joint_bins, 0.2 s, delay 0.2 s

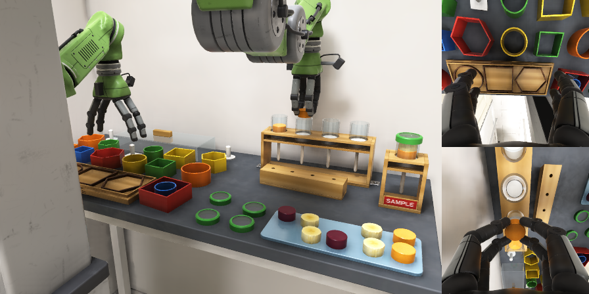R joints -2 29 38 40 129 136 -49, 636 -177 180, 0 0 -100, -100 0 0, 14, tips 18 -15 146, 18 15 145, -18 14 146, -18 -15 146. L joints 12 -34 67 82 116 153 -166, 394 263 137, 0 0 -100, 0 -100 0, 126, tips 18 74 147, 18 -74 147, -18 -74 147, -18 74 147. Torso joints 819. Base. Camera -295 -391 387, 85 43 -31, 44 -90 -2

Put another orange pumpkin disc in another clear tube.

128 129 125 128 130 125 130 1 128 128 128 128 128 128 128 128 128 128 128 128 128 128 128 128 128 128 128 255 128 128 128 128 128 128 128 128 128 128 128 128 128 128 128 128
